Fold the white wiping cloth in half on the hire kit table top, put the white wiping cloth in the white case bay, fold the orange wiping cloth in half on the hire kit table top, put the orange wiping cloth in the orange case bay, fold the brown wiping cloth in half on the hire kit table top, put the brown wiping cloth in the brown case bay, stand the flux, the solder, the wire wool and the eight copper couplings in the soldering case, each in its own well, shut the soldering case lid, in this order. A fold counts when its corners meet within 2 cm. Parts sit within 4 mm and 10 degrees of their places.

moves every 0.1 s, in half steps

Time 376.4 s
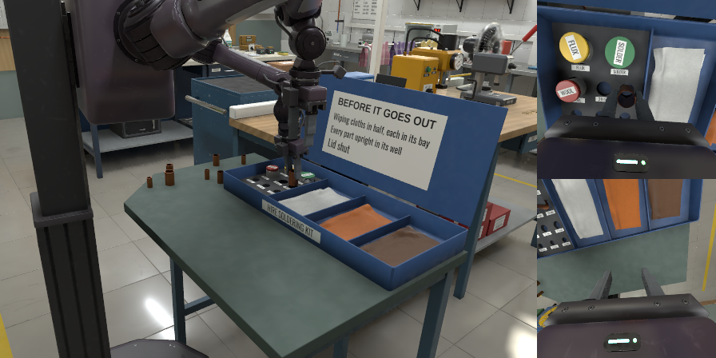C522 R521573487499600500549501413053e519483416 L525627570514598510560500420029e452531591

hold
L498500499
L497502496
L497504496
L498504499
L497504501
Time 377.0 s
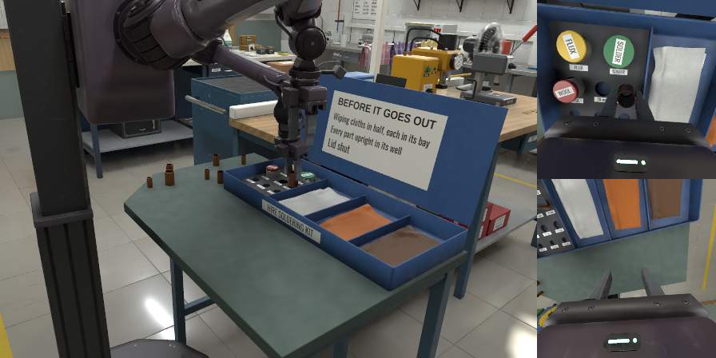C522 R521573487499600500549501413053e519483416 L525628570514598510560500420029e452531591

L496504500
L496506500
L497506501
L498504499
L498504499e511498492
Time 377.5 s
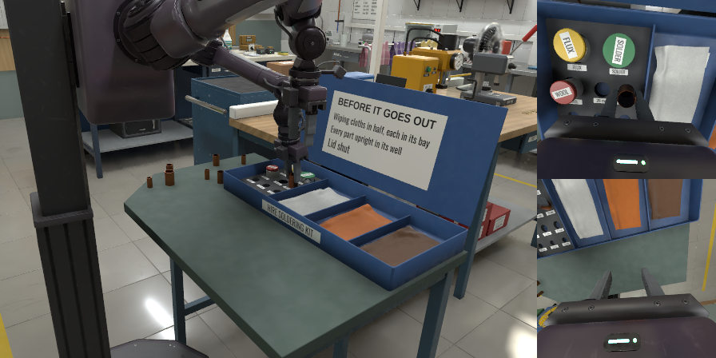C522 R521573487499600500549501413053e519483416 L525630570514599510560500420029e452532590

L497504501
L497504501
L496506500
L497506501
L497504501
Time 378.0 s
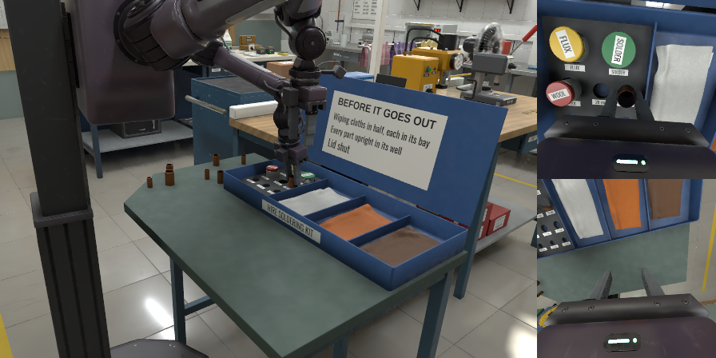C522 R521573487499600500549501413053e519483416 L525632570514598510560500420029e453532590

L498504499
L498504499
L498504499
L497506501
L497498501
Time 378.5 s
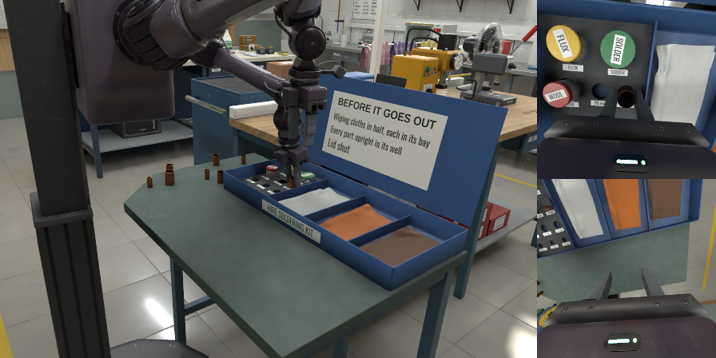C522 R521573487499600500549501413053e519483416 L525633570514598510560500420030e453533589

hold
hold
hold
hold
hold
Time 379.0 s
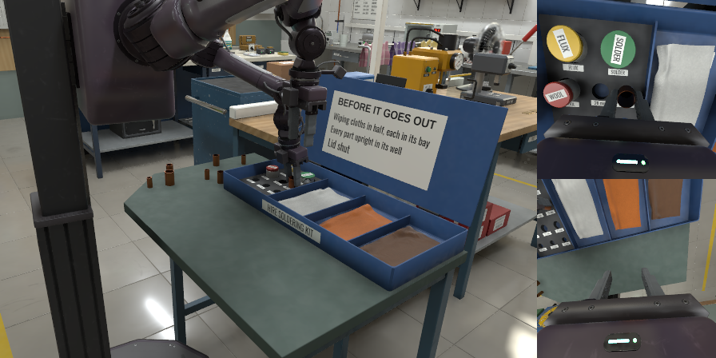C522 R521573487499600500549501413053e519483416 L525633570514598510560500420029e453533590

L498498499500500500506
hold
hold
L497498501
hold
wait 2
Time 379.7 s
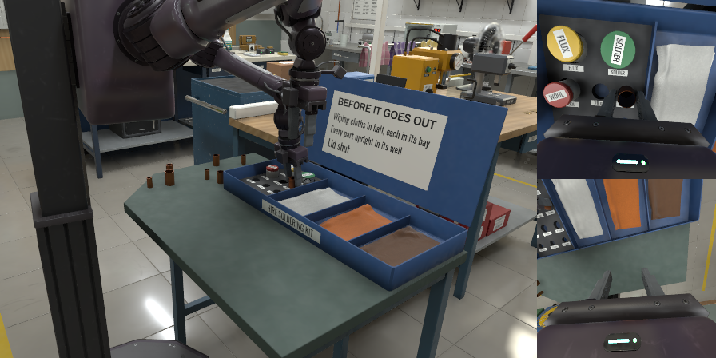C522 R521573487499600500549501413053e519483416 L525633570514599510560500420035e453533589

L497492501
L497486501
L498478499
L498472499
L496466498
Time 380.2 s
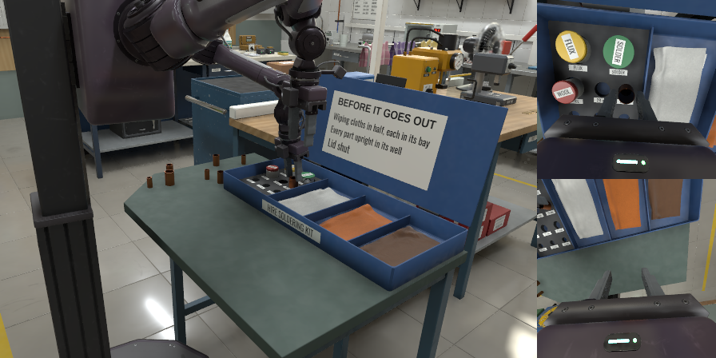C522 R521573487499600500549501413053e519483416 L526628570514598510560500420035e453531591

L494462499
L484458501
L470460503
L446470506
L425482509500500500511e454488540
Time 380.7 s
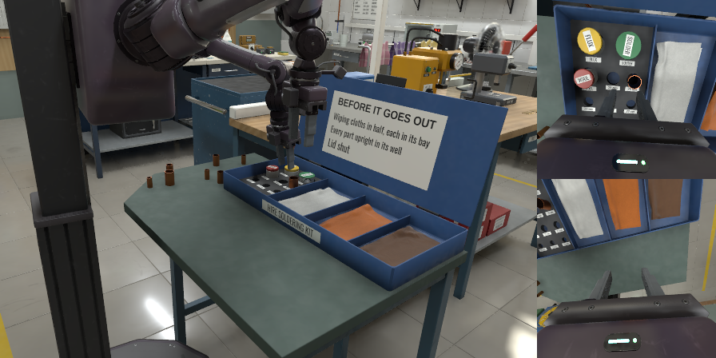C522 R521573487499600500549501413053e519483416 L517618570514598510560500420035e447527597

L413490510e445492542
L409496510e439496540
L405502508e436498536
L404502510
L403502509
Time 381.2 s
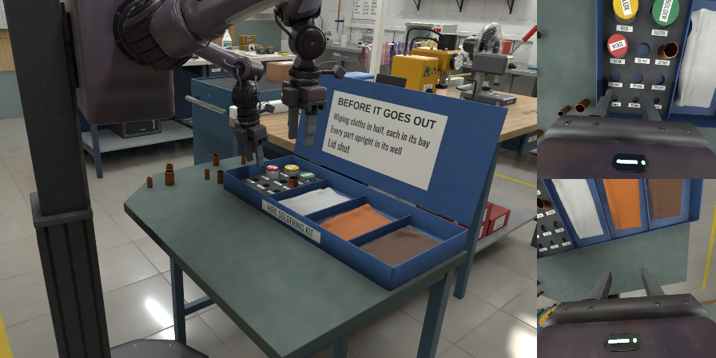C522 R521573488499600500549501413053e519483416 L492618573515598510560499420046e428525608

L400502510
L400502510
L400500510
L404498510502498501500
L407500509e419484508
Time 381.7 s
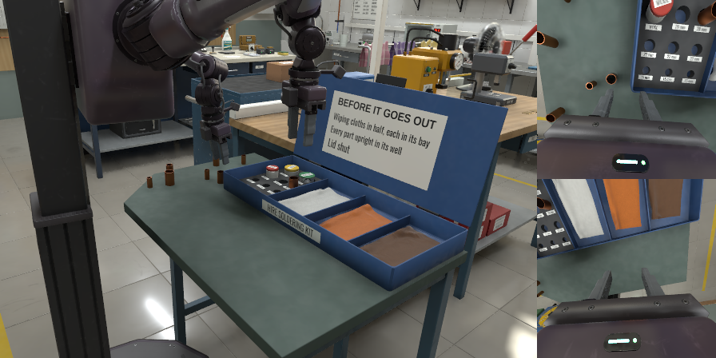C522 R521573488499600500549501413053e519483416 L465618576514598511560500420046e404524614

L408502507
L412500507
L416500509
L421500509
L425500509
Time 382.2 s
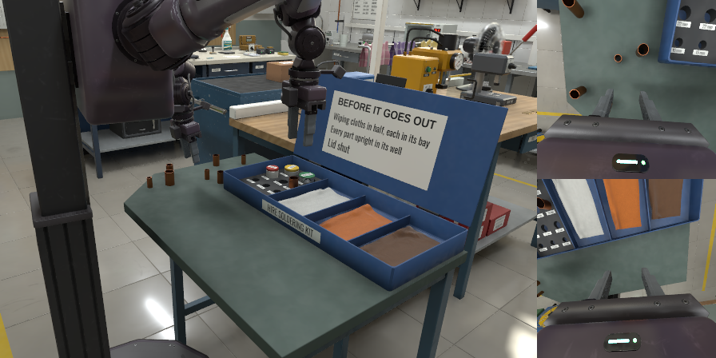C522 R521573488499600500549500413053e519483417 L441618579514598511560500420046e378519611

L432500508
L440500505
L448502502
L455508501
L464514501
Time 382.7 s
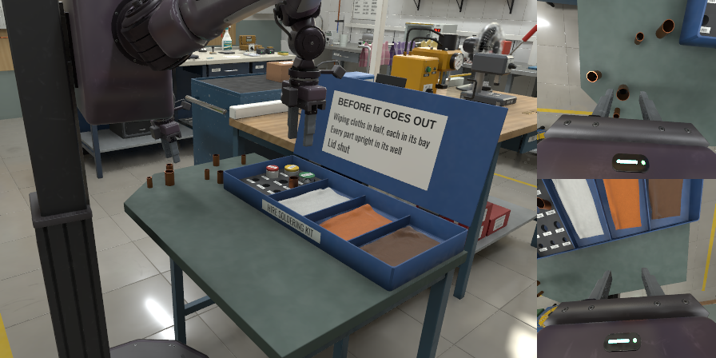C522 R521573488499600500549500413053e519483417 L427620580514598511560500420046e359513603

L476516500
L487516500
L493510501
hold
hold
hold
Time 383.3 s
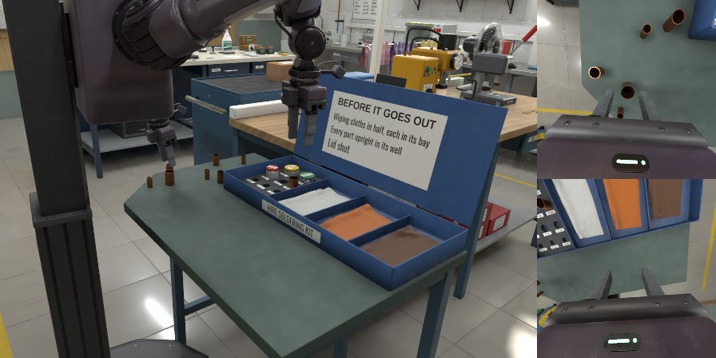C522 R521573488499600500549500413053e519483417 L424623580514598511561500420046e356511601

hold
hold
L502500496
hold
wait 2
L497504496
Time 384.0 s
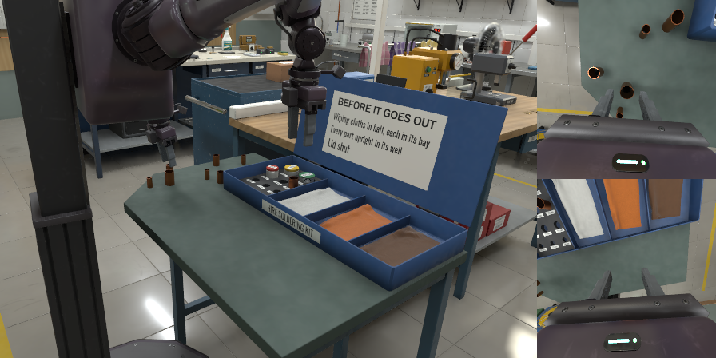C522 R521573488499600500549500413053e519483417 L425623580514598511561500420046e357512601

L498512495
L498520495
L498522495499502502500
L497522496
L499522497500500500500
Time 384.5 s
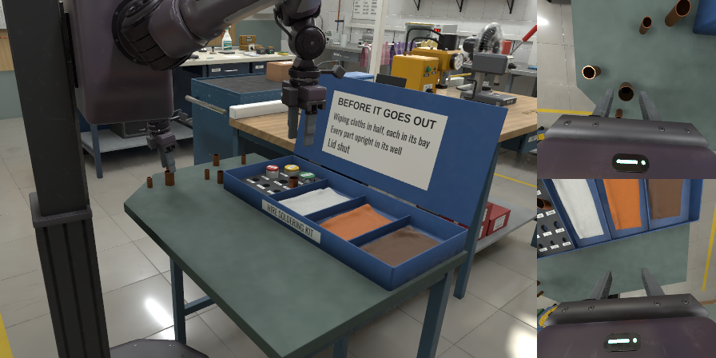C522 R521573488499600500549500413053e519483417 L424628579513599510560500420046e360514604

L499520497
L499516497
L499516497
L499514497
L498510499
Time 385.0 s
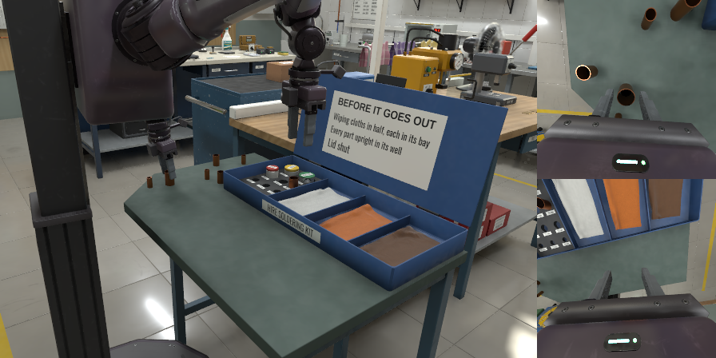C522 R521573488499600500549500413053e519483417 L424633579513599510560500420046e364516606

L498506499
hold
hold
hold
L501498498500500500497
L501498498500500500496
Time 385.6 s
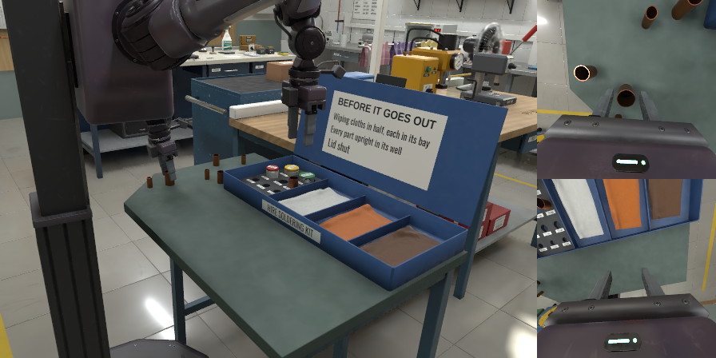C522 R521573488499600500549500413053e519483417 L425634579513599510560500420046e364516606

L498500499500500500508
hold
hold
L499498497501500498497
hold
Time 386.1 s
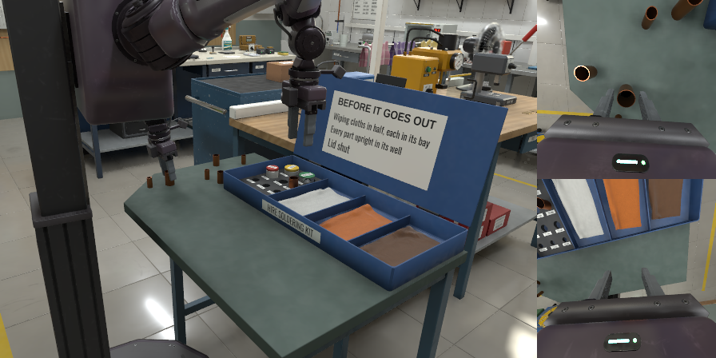C522 R521573488499600500549500413053e519483417 L424634579514598511560500420044e364516606

L499498497500500500500
L498500499500500500496
L498500499500500500497
hold
L499498497500500500497
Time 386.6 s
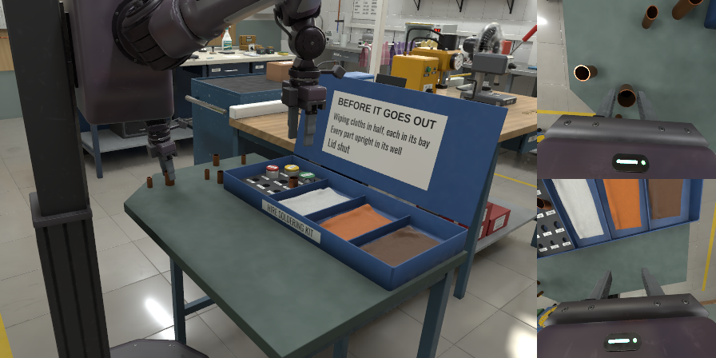C522 R521573488499600500549500413053e519483417 L424634579514599510560500420035e364516606

hold
L501498498500500500497
hold
L498500499500500500497
hold
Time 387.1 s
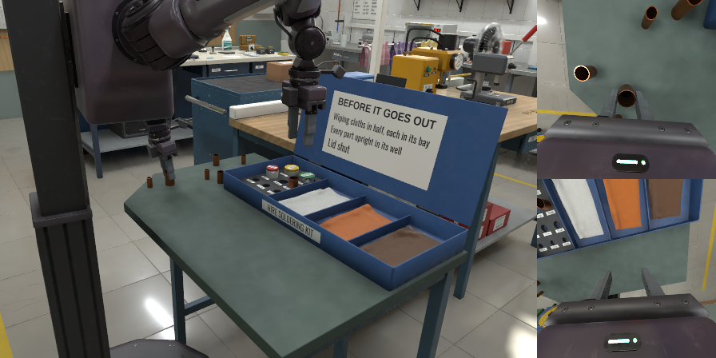C522 R521573488499600500549500413053e519483417 L424634579514599510560500420030e364516606

L498500499500500500497
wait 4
L499492497
L501480498503500499500
L504464500
L508452497
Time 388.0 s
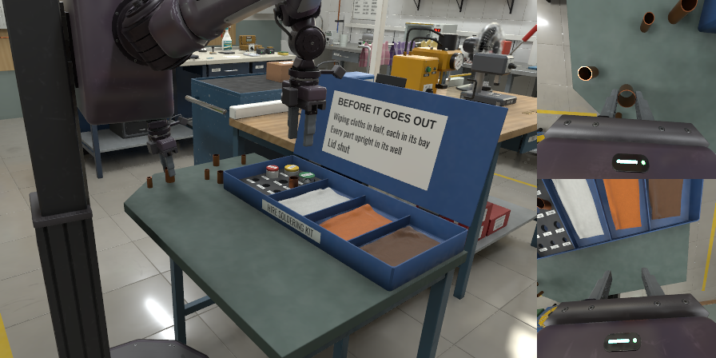C522 R521573488499600500549500413053e519483417 L425630579514598511560500420029e362514605

L521446497
L535450497
L546460497
L552470498
L560476500
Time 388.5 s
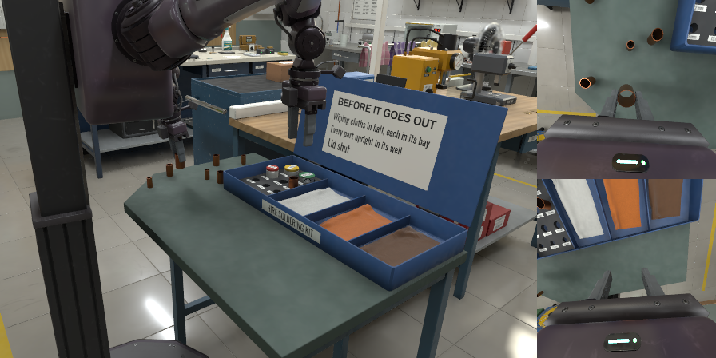C522 R521573488499600500549500413053e519483417 L435618579514598511560500420029e367516607

L565480498
L568486497e588514528
L572492498e591510523
L575496500e590512516
L579500497e592508511
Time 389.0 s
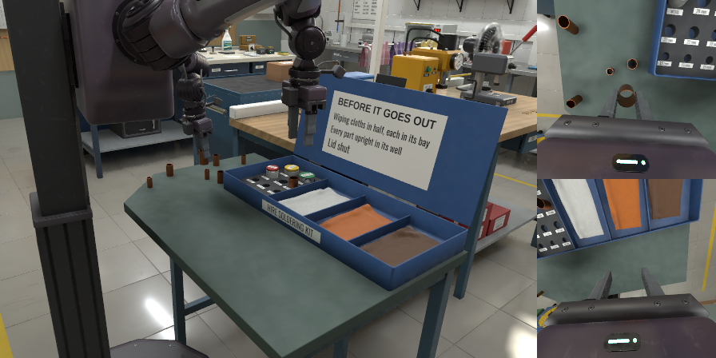C522 R521573488499600500549500413053e519483417 L455615579514598511560501420029e390520614

L588500497
L594498498
L598496498
L598496498
L597498497
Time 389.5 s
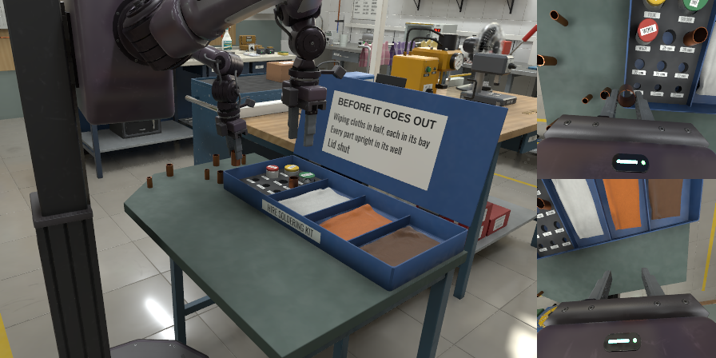C522 R521573488499600500549500413053e519483417 L481615579514598511560501420029e415523613

L598498500e585504474
L592498502e577500472
L586498501e569500471
L573500499
L564500499
